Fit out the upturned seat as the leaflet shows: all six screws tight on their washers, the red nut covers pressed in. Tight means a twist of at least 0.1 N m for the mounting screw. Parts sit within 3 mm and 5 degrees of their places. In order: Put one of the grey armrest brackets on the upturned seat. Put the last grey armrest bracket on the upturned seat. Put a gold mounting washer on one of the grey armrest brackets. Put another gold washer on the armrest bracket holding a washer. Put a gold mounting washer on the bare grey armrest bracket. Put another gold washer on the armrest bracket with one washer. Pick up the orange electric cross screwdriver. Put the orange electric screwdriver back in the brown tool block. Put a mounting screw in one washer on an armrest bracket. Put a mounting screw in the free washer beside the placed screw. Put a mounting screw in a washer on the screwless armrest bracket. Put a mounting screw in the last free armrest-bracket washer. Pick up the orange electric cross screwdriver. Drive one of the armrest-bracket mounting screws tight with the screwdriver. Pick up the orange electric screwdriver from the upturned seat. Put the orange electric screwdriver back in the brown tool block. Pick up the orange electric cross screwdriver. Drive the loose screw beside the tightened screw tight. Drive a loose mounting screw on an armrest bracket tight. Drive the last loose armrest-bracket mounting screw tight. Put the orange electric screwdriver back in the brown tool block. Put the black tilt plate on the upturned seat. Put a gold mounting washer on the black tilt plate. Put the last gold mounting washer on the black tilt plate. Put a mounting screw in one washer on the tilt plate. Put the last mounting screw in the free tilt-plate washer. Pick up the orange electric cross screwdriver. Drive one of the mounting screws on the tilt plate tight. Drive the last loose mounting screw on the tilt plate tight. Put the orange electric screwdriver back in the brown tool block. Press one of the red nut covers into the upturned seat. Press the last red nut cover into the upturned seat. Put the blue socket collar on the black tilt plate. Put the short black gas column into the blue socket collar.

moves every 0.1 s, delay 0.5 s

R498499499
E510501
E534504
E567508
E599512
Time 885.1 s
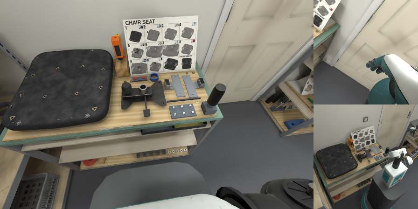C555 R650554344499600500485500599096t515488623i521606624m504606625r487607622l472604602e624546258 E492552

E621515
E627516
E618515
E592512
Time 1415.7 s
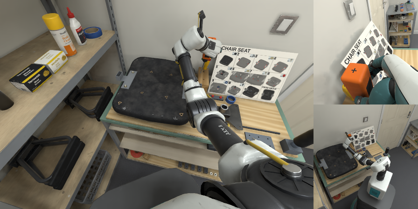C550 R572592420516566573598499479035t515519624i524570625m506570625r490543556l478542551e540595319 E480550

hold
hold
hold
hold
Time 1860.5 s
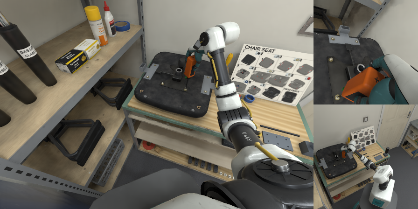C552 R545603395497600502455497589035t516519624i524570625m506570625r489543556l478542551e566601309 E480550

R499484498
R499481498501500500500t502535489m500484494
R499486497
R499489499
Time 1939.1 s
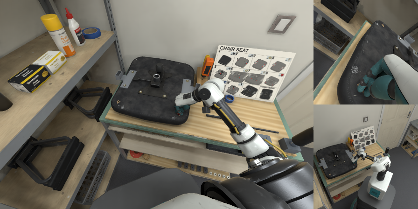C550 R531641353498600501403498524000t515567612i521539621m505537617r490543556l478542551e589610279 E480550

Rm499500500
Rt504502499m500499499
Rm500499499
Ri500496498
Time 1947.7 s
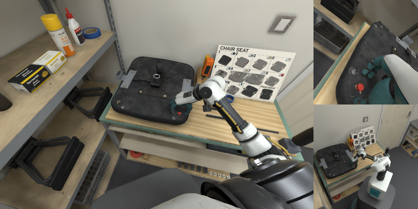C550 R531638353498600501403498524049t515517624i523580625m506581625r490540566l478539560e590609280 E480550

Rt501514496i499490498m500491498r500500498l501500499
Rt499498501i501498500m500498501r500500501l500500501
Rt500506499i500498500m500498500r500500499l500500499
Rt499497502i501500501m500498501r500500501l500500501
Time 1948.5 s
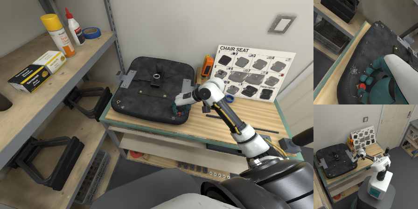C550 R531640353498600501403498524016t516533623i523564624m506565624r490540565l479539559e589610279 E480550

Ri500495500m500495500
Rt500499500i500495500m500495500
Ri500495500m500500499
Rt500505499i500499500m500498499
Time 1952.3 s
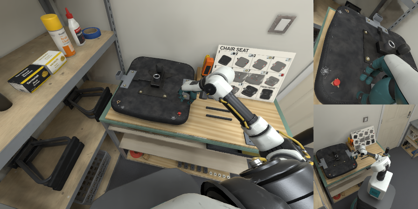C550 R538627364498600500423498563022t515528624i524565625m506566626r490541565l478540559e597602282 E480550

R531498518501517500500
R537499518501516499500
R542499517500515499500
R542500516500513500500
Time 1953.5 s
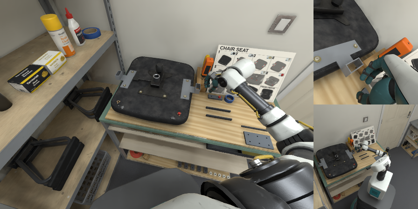C550 R576627386498600502479498598022t515528624i524565625m506566626r490540566l479539559e604590284 E480550

R517536507500506499500
R509537504
R504533503
R502526502501501500500
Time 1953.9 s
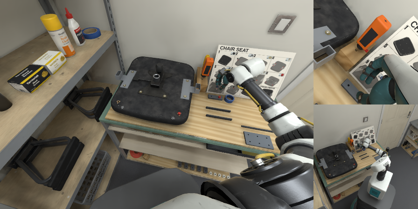C550 R593630392499600501496499600022t515528624i524565625m506566626r490540566l479539559e603590287 E480550

R501519501
R501509500
R499502499
hold
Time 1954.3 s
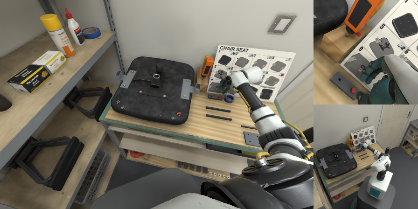C550 R602643396499600501505499600022t515528624i524565625m506566626r490540566l479539559e595597290 E480550

hold
hold
hold
hold
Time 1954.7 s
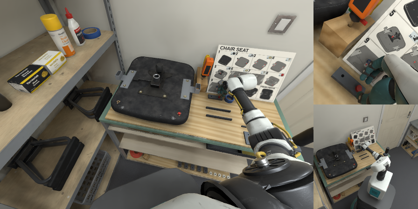C550 R603652397499600502506498600022t515528624i524565625m506566626r490540566l479539559e591601292 E480550

R500497499
hold
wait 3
R499500498
R499502499
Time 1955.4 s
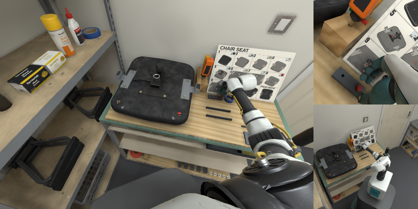C550 R604652397499600502506498600022t515528624i524565625m506566626r490540566l479539559e591601291 E480550

R500504499
R500504499
R500504499
R500504499
R500504499
R499503498
R499502499
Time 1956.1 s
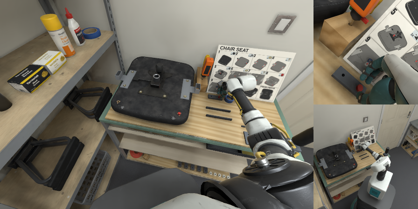C550 R604654397499600502506498600022t515528624i524565625m506566626r490540566l479539559e590601292 E480550

hold
hold
R500498499
hold
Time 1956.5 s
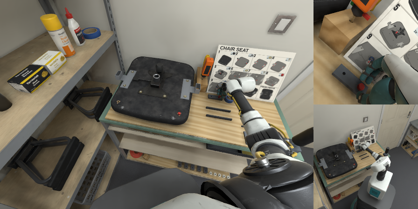C550 R604656397499600502506498600022t515528624i524565625m506566626r490540566l479539559e589602292 E480550

hold
Rt500502500i500499500m500497500
Rt500505500i500496500m500494500
hold
Rt500504500i500496500m500494499
Rt500504500i500496500m500494500
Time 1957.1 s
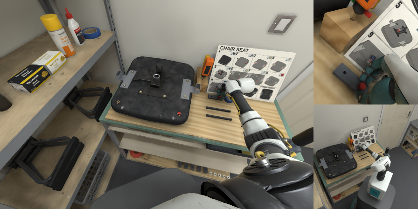C550 R604657397499600502506498600022t515528624i524565625m506566626r490540566l479539559e588603292 E480550

Rt500504500i500496500m500495500
Rt500502500i500496500m501500500
Rt500502499i500499500m500498499
R499499498t500506498i499498499m500496498r500501499l500500499
Rt500507498r500500497l500500497
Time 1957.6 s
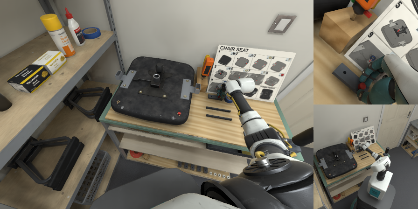C550 R604657397499600502506498600012t515533624i524561625m506560625r490540566l479539559e588603292 E480550

hold
Rr500500497
Rr500500497l501501498
Rl501501498
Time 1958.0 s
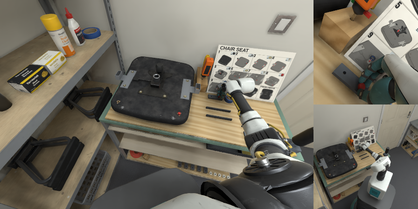C550 R604657397499600502506498600009t515534625i524559626m507558626r490540566l479539559e588602292 E480550

Rr500501497l500501498
hold
Ri500497499m500495498l500501498
R499498499r499501498
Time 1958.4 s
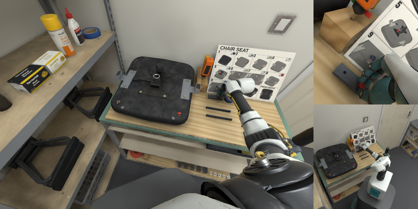C550 R604657397499600502506498600008t515535624i523559625m506557626r490540562l479539556e588603292 E480550

R499497499t501507498
Ri499497499m499495498l500500499
R499496499r500501499
R499495499r500501498
R499494499t500508498l500501499
R499493498r500501499
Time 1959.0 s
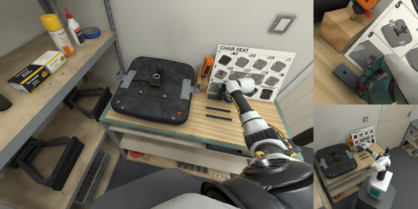C550 R604657397499600502506498600008t515535624i524559625m507557626r490541558l479541553e588602292 E480550

R499493498
R499492499
R500492499
R500491499
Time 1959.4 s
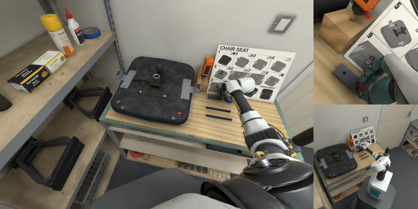C550 R604656397499600502506498600008t516535624i523559625m506557625r490542557l478541552e589602292 E480550

R500492498
R499494499
hold
hold
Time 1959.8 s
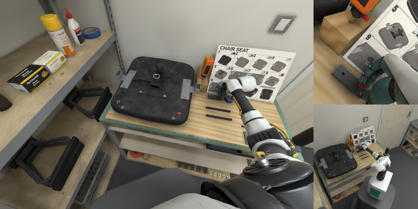C550 R604654397499600502506498600007t516535624i523559625m506557626r490543556l478542551e590602292 E480550

hold
R498491498
R496483497500499499500
R495473496500498499500
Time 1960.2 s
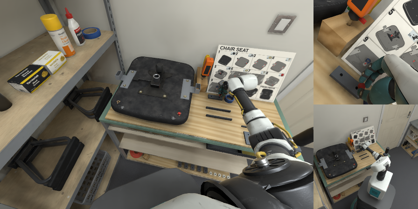C550 R604652397499600502506498600007t516535624i523559625m506557626r490543556l478542551e591601292 E480550

R493467495500498500500
R491463495500497500500
R487463494500495500500
R479468492500493500500
R471472490500492500500
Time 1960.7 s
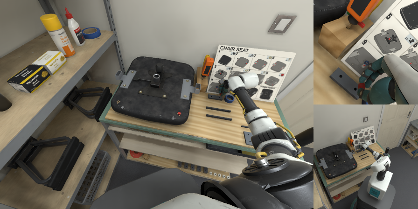C550 R603648396500600502505498600007t516535624i523559625m506557626r490543556l478542551e592600291 E480550

R465480489500490500500
R462486489500489500500
R461492489499489500500
R460495488499489500500
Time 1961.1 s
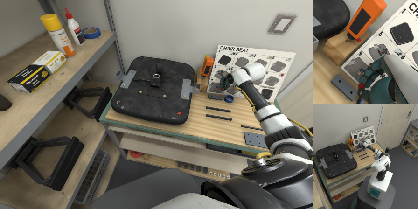C550 R599634395500600502500498600007t516535624i523559625m506557626r490543556l478542551e599594289 E480550

R461496489500489500500
R460496489500489501500
R461496489500489501500
R461496489500489500500
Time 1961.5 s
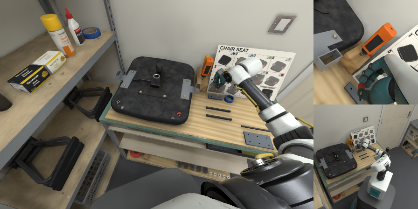C550 R585627391500600502486498599007t516535624i523559625m506557626r490543556l478542551e603590287 E480550

R460497489500488500500
R461498490500489500500
R460498490499489500500
R460498490499488500500t499507497i500496499r500500499
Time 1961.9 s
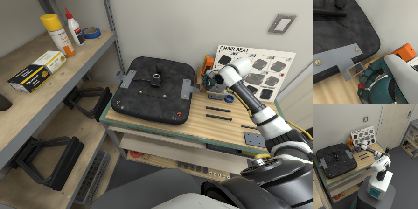C550 R569626386500600502471498596007t516535624i523559625m506557626r490543556l478542551e599595286 E480550

R460498492500487500500
R460499494500486500500
R460499495500485500500
R460500497500484500500
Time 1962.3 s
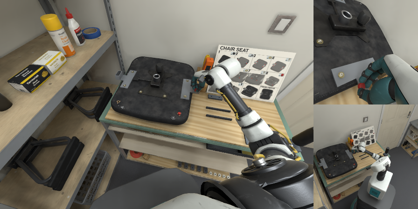C550 R554626382499600502456498590007t516535624i523559625m506557626r490543556l478542551e591603288 E480550

R461501499500483500500
R463502502499483500500
R464502504500483500500
R463502505500483500500
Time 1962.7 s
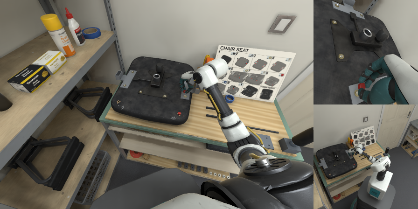C550 R537626380499600501440498580007t515535624i524558625m506557625r490543556l478542551e577612291 E480550

R465502505500483500500
R466501505500483501500
R470501504500485500500
R474500503500487500500t501508498i499497499
